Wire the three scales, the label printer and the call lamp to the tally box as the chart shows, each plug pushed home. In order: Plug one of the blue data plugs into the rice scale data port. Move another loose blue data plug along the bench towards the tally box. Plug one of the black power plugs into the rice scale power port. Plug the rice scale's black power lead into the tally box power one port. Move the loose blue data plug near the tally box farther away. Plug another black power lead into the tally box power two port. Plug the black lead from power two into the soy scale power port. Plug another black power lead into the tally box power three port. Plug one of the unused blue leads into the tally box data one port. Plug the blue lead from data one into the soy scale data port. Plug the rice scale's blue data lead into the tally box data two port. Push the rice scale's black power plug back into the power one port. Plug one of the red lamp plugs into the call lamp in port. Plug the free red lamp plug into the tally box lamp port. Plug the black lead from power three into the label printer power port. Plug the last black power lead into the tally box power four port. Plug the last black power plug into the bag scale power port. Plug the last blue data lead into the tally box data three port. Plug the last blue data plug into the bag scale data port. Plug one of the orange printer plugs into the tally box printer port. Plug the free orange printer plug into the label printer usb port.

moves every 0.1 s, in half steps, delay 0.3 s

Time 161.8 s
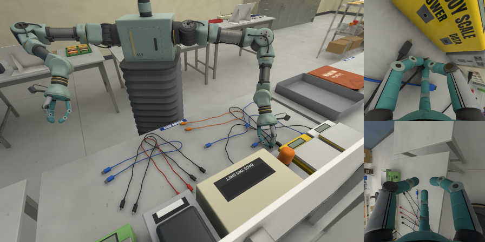C539 R365611395495567426505574567027t500479646i519511647m482511647e316546479 L605661400509571430509430430005t500507644i512496646m489496646e600565486

Lm523509485
hold
Lt500491495i476508485
hold
hold
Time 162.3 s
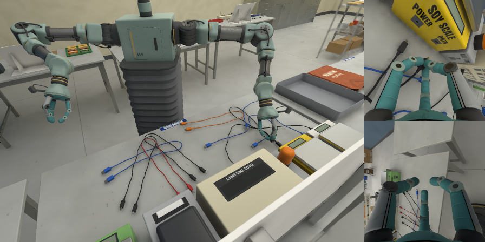C539 R365611396495567426505574567027t500479646i519511647m482511647e316546479 L604653402509571430509429430005t500507644i512496646m489496646e601561493

L487488495497496499500
L470478489497494499500m524508485
L444472475496490498500
L423472466494486499500
L398476454494482499500
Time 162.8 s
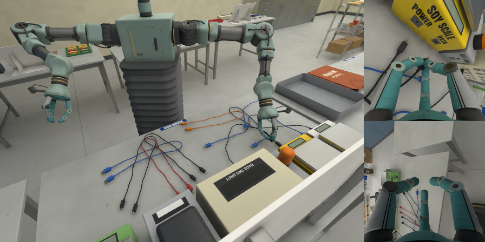C539 R365611395495567426505574567027t500479646i519511647m482511647e316546479 L604653402509571430509429430005t500507644i512496646m489496646e601561493

L381480444492478498500
L371484436492478498500
L366488430492476498500t500492496i475507485m524507485e466536373
L366490430493476497500i475507484
L363490429492476496500i475507485
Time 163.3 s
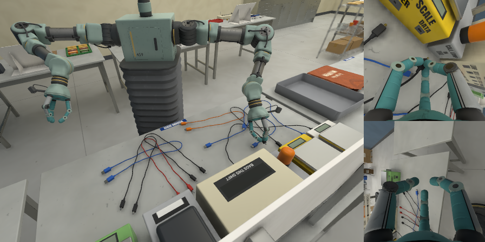C539 R365611396495567426505574567027t500479646i519511647m482511647e316546479 L589648394517568429515427434005t500507644i512496646m489496646e600563486

L365494428495476496500
L366500425495476496500t500493496i475506485m524506485
L374512419495476496500
L383524415495478496500
L414532414496484498500t500494497e394544393
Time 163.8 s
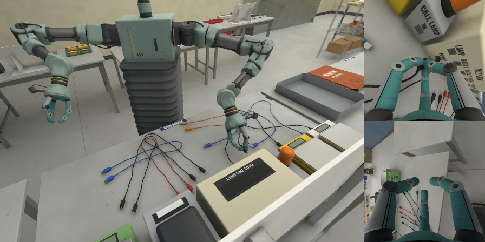C539 R365611395495567426505574567027t500479646i519511647m482511647e316546480 L563647380529564429525424440004t500506644i512496646m489496646e591571461

L447534420499490498500m525506485
L482528432i475506484
L502518450
L510508469i474506484
L507502485498500501500t500495497
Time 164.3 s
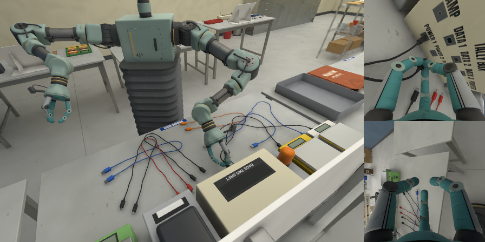C539 R364611395495567426505574567027t500479646i519511647m482511647e316546480 L543652363540562432531422446004t500506644i512496646m489496646e571580437

L504498495t500495498
Li474505484m525506484
Lt500496498
hold
Lt500494497i470508480m529509480
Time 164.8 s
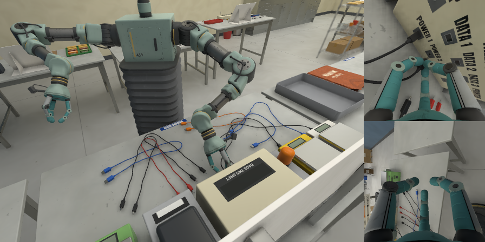C539 R364611396495567426505574567027t500479646i519511647m482511647e316546480 L543655356540562433531422446004t500506644i512496646m489496646e567581434

L504498502499500498500t500492495i467509476m532510477
L507500500496498498500i467510475m532511476
L508500497i468509477m531510477
L505500494496498498500t500493496i468508478m531509478
L506498491
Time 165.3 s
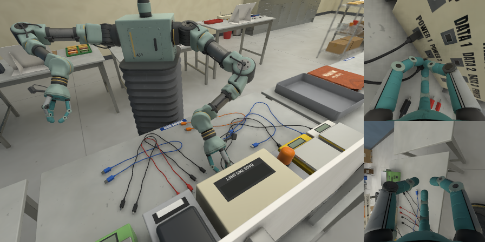C539 R364611395495567426505574567027t500479646i519511647m482511647e316546480 L543655356540562432531421447003t500505644i512496646m489496646e567581434

L506498491
L508496490t500494497i468508477
L508496490
L508496490
L509496492
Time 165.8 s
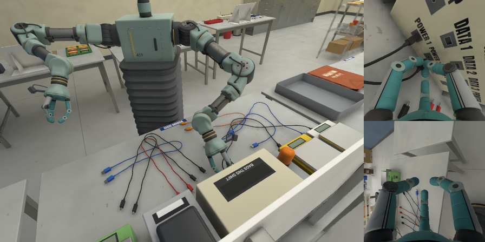C539 R364611395495567426505574567027t500479646i519511647m482511647e316546480 L545655354542560432531420448003t500505644i511496645m489496646e567582434

L509496492t500495497m531509477
L510498490
L509498489i467507477
L511498488t500496498
L513498484
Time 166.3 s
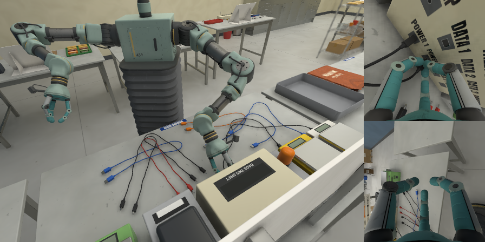C539 R364611396495567426505574567027t500479646i519511647m482511647e316546480 L545655353541560432531420448003t500505644i511496645m489496645e566582433

L515498483
L515498483
Lm532509477
L508496494t500497499i467508476
L506498501t500498499i467508476
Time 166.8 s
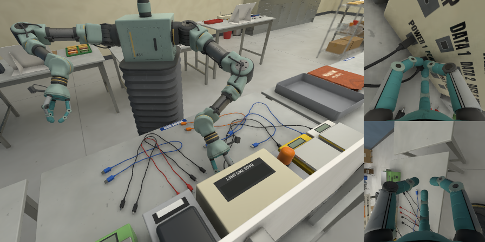C539 R364611396495567426505574567027t500479646i519511647m482511647e316546480 L546655351541560432531420448003t500505643i511496645m489496645e566582433

L503498505
L502498506t500498499m532509477
hold
hold
hold
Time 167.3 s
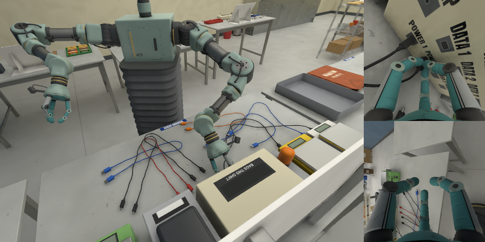C539 R364611395495567426505574567027t500479646i519511647m482511647e316546480 L546655351541560432531420448003t500505644i511496645m489496645e566582433

Lt500498499i472508481m527509482
L501496504t500499500i489503495m511503495
L498496508t500501500i500499500m500499500
L497492514t500502500i502498500m499499500
L497484527t500503500i502498500m498498500
L501472543t500504500i503498499m498498499
L516462562500502500500t500511501i506495500m495495499
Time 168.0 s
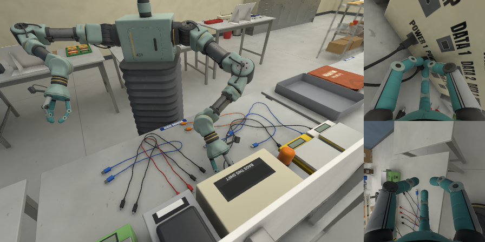C539 R364611395495567426505574567027t500479646i519511647m482511647e316546480 L546655352542560432531420449005t500506644i512496646m488496646e566582433

L537460579501504502500t500511502i504496501m495494500e562470552
L564466592501508502500t500509502m496496501e581462575
L585474602504510502500t500505501i501498501m499499501
L602484602504512502500
L611492601504514502500
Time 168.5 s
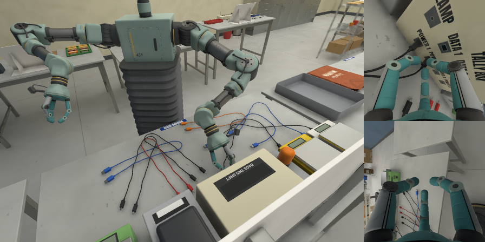C539 R364611395495567426505574567027t500479646i519511647m482511647e316546480 L548650360541560431530420448021t500516645i517491646m482491646e573579438

L617498599504514502500m501500500
L617498599504514502500
L617494599507514503500
L615492600507514503500
L615490600507514503500
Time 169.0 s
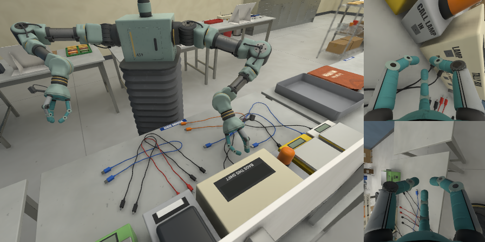C539 R364611396495567426505574567027t500479646i519511647m482511647e316546480 L567647379535562430527422444026t500521646i518490647m481490647e591572460

L613490600507514503500
L615496596508514504500
L613502590509514503500
L604510577509514503500
L592518563507512503500
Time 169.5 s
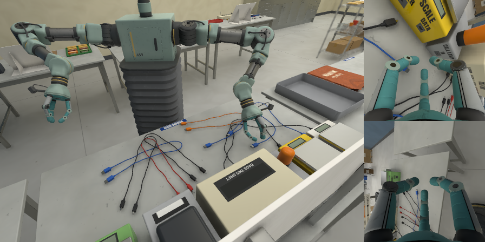C539 R365611396495567426505574567027t500479646i519511647m482511647e316546480 L590647398527566430523425438026t500521646i518489647m482489647e600563488

L570526544506508501500
L548530527504506502500
L527522515
hold
hold
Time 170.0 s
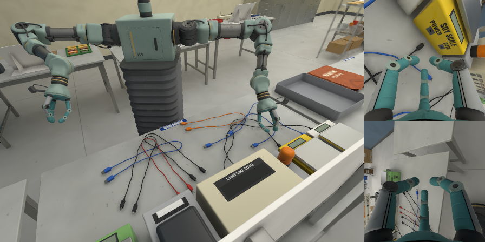C539 R365611396495567426505574567027t500479646i519511647m482511647e316546479 L610649413520570431519429433026t500521646i518489647m482489647e601557502

hold
hold
hold
L498498501
L500502493
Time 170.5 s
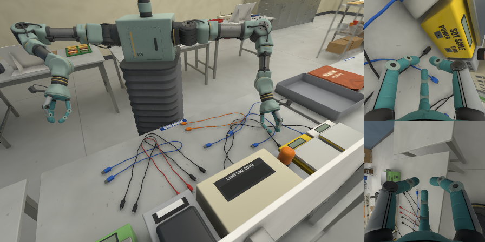C539 R365611396495567426505574567027t500479646i519511647m482511647e316546479 L613653414518571432518430431026t500521646i518489647m482489647e601558502

L501510480
L507518464
L511528449499502498500
L515536444
L515540444
L511540453
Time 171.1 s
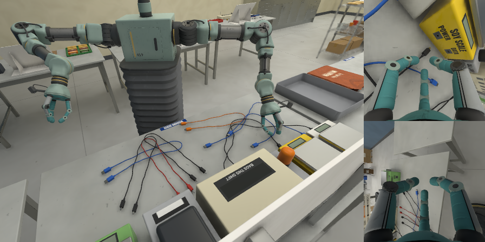C539 R365611396495567426505574567027t500479646i519511647m482511647e316546479 L614655411518571432518430431026t500521646i518489647m482489647e601559499

L507536468502500499500
L504526481
L502514492
hold
Li501497501m499497501
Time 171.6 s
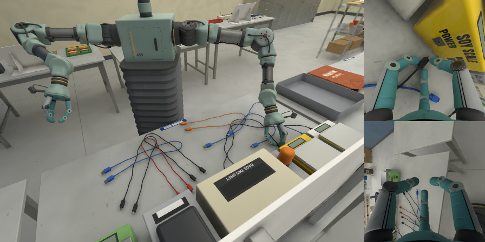C539 R365611395495567426505574567027t500479646i519511647m482511647e316546479 L616663401518571432517429431026t500521646i518490646m482490646e600565485

Li501496501m498496501
Lm498495502
Lt500496500i497499501m503499501
hold
Lt500496500m503499501
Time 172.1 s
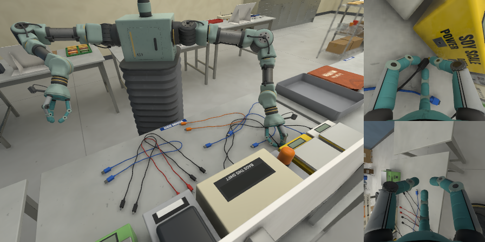C539 R364611396495567426505574567027t500479646i519511647m482511647e316546479 L617663400518571432517429431023t500521646i517492645m483492645e599566483

Lt500496500i496500501m503500501
Lt500496500m503500501
Lt500496500i496500501m504500501
Lt500496501i501497501m499497501
Lt500496500
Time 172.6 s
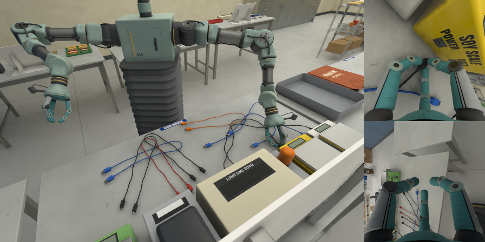C539 R364611396495567426505574567027t500479646i519511647m482511647e316546479 L617664400518571432517429431014t500516646i514495646m486495646e599566483

Lt500495500m499496500
Lt500497498i494501498m507501498
Lt500492495i486506493m515506493
Lt500486491i478510487m522510487
L499494503t500485491i477510486m522510486
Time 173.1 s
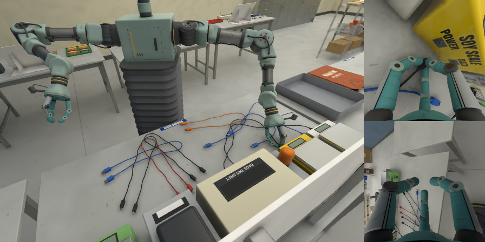C539 R364611396495567426505574567027t500479646i519511647m482511647e316546479 L617664400518571432517429431010t500510647i513495646m486495646e599566483

L499482506
L498468508t500488493m522509486
L497454509
L495448513t500491495i478509486m523509486
L493448515
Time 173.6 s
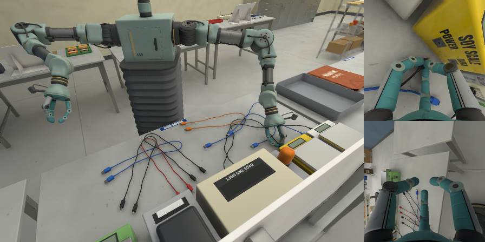C539 R365611395495567426505574567027t500479646i519511647m482511647e316546480 L617663400518571432517430431004t500506644i511496646m488496646e599566483

L493458515
L497472509
hold
Li477508485m523508485
hold
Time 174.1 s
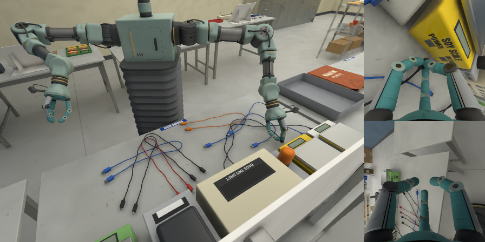C539 R365611396495567426505574567027t500479646i519511647m482511647e316546480 L616654402518571432517430431004t500506644i512496646m488496646e601562491

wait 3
L498496504
Lt500492496i476508485m524508485
hold
hold
L504498502497488499500
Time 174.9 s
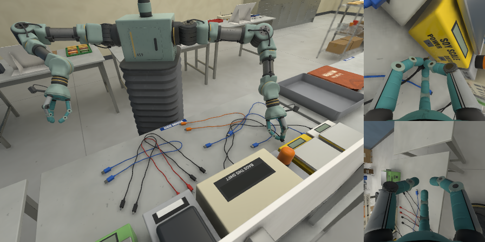C539 R365611396495567426505574567027t500479646i519511647m482511647e316546480 L616653402518571432517430431004t500506644i511496646m488496646e601562493

L508500502494476499500i476507485
L511502498491468497500m525507484
L510504493489464498500
L510504490491466497500
L509504489492470496500t500493496i476506485m524507485
hold
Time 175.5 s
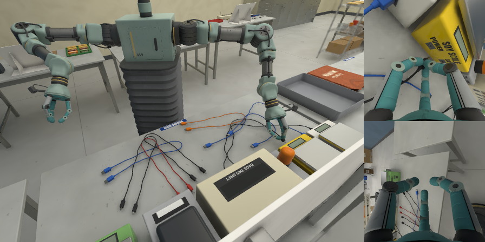C539 R365611396495567426505574567027t500479646i519511647m482511647e316546480 L617654402525570433523428434004t500506644i511496646m489496646e601562492

L503500498496490498500
hold
Lm525506484
hold
L498496501t500494497
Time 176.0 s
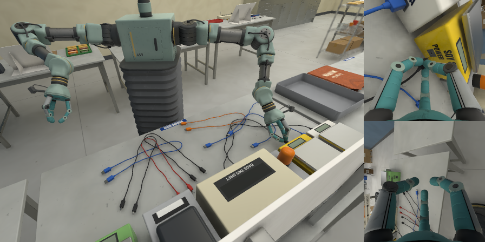C539 R365611395495567426505574567027t500479646i519511647m482511647e316546479 L620655400538566435532425443004t500506644i511496646m489496646e600563486

Li475506485
hold
L497496499
hold
Lt500495497
hold
Lm526506484
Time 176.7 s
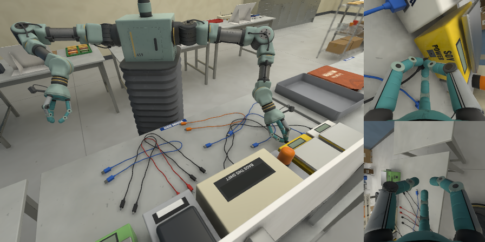C539 R365611395495567426505574567027t500479646i519511647m482511647e316546480 L620655400538565435533424444004t500506644i511495646m489496646e600563486

Lt500495498
hold
L502498499t500492496i469510478m531510477
L504500495t500491495i468510477m532510476
L506500491i468510476m532510475
L508500490i469509477m531509477
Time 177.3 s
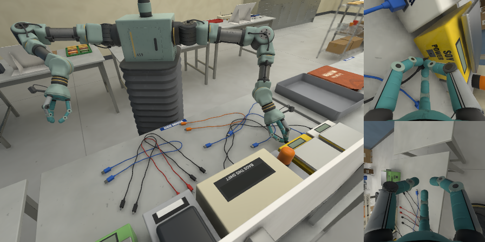C539 R365611395495567426505574567027t500479646i519511647m482511647e316546480 L620655400538565434533424444004t500506644i511495646m489496646e600563486

L508498490i469509478
L506498491
L504496492
L504496492t500492496
L503496491
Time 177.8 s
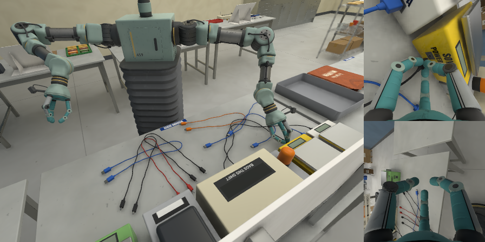C539 R365611395495567426505574567027t500479646i519511647m482511647e316546480 L621655398538565434533424444004t500506644i511496646m489496646e600564484

L503496491t500493496
L505496489
L506496488
L507496485
L509498484
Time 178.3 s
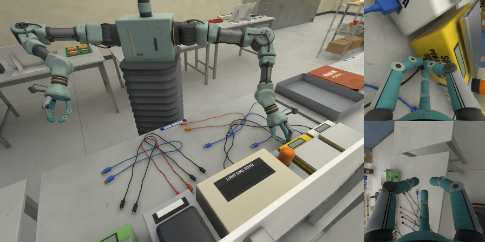C539 R364611396495567426505574567027t500479646i519511647m482511647e316546480 L622655397538565435533424444004t500505644i511495646m489496646e599564483

L509498484t500495497m532509477
L509498482
Lt500495498
L506496488i468509477
L506496491t500496498
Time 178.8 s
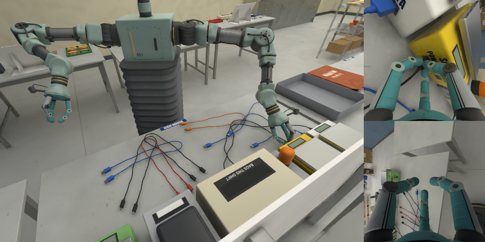C539 R364611396495567426505574567027t500479646i519511647m482511647e316546479 L623655395538565435533424443004t500505644i511495646m489495646e599564481

L502496496
L500496500m532510476
L498496501t500497499
L498496501
hold
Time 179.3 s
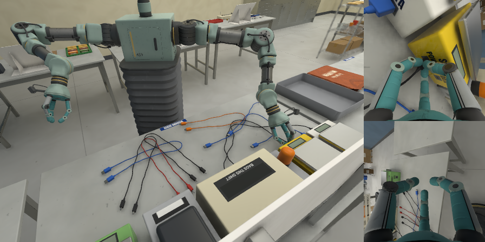C539 R364611396495567426505574567027t500479646i519511647m482511647e316546479 L623655395538566435533425443004t500505643i511494646m489494646e599564481

hold
Lt500497499i476510484m524511484
L498496501t500499500i491503496m510503496
L497494502t500501500i500499500m500499500
L495492506t500502500i502498500m499498500
L483484514t500503499i502498499m498498499
L466474521t500505500i502498499m497498499
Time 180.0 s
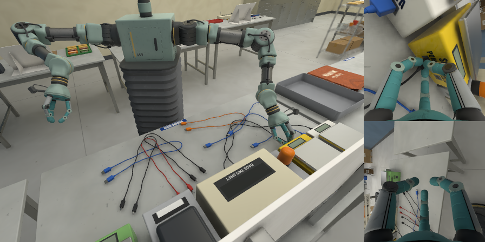C539 R365611396495567426505574567027t500479646i519511647m482511647e316546479 L623655395538565435533424443005t500506644i512495646m488495646e599564482

L440464522t500511501i505496500m494496500
L416460516500498500500t500511502i505495500m496497501
L393464503t500509502i503497501m497497501
L373470488503496501500i500499500
L359482478504494502500i499501500
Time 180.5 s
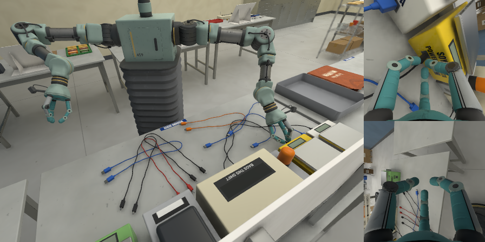C539 R365611395495567426505574567027t500479646i519511647m482511647e316546480 L618652397538565434533424444015t500512644i516492646m485492646e600563486

L355488474504492502500
L356494471504492502500t500501500
L356494468503492501500
L355494466503494501500
L354492467503494501500
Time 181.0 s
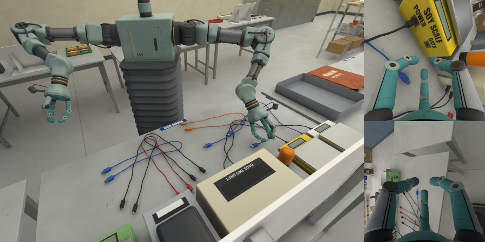C539 R365611395495567426505574567027t500479646i519511647m482511647e316546479 L594647396540566437535425444026t500520646i519489646m482489646e599564480

L353492473503494501500
L352492476503492501500
L352494479504492502500e415526377
L353494477502492503500
L354496475501492502500
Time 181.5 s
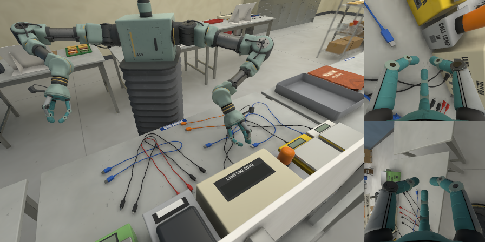C539 R364611395495567426505574567027t500479646i519511647m482511647e316546480 L566646389542568440539427444026t500521646i519489646m482489646e590569459

L354500475501492502500
L356506478503494501500
L362510479504494502500
L379516479503494501500
L399522477501494502500
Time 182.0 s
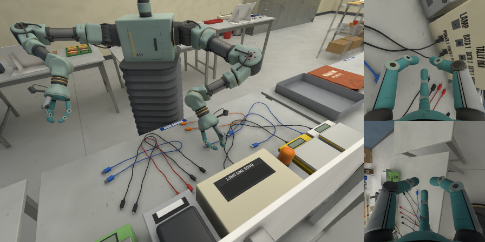C539 R364611395495567426505574567027t500479646i519511647m482511647e316546480 L537646384544570444543428445026t500521646i519489646m482489646e572574436

L429528478501496502500
L454530483
L476522490
L491512497
hold
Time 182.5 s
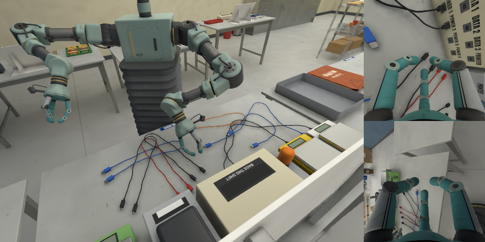C539 R364611395495567426505574567027t500479646i519511647m482511647e316546480 L514650379546571447545429446026t500521646i519489646m482489646e550580422

hold
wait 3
L505498504
hold
hold
hold
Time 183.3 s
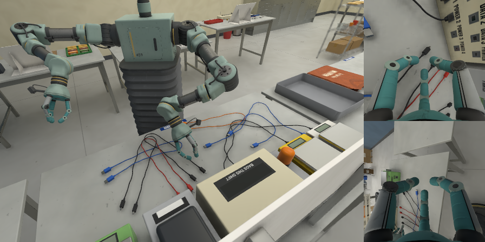C539 R364611396495567426505574567027t500479646i519511647m482511647e316546480 L510653378546571447546430446026t500521646i519489646m482489646e547582421

hold
L509504489500498500500
L517512476498496501500
L528522463498494501500
L534528457
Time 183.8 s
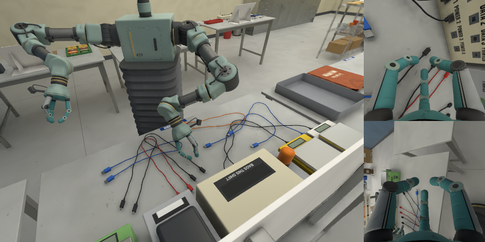C539 R364611396495567426505574567027t500479646i519511647m482511647e316546480 L511653378546571447546430446026t500521646i519489646m482489646e547582421

L534536457498496501500
L533538463
L525536473
L517530483
L510520493500500500500
